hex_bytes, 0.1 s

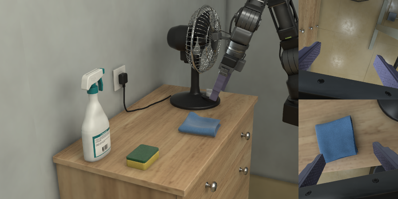R 223 450 1294, -31 94 14, 40 0 91, 99. L 524 443 1017, 0 100 0, 88 0 -47, 110. Camera 584, -1 34 94, 100 3 0

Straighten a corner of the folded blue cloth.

7D87EF8BF7FB743800772800800800800800800000
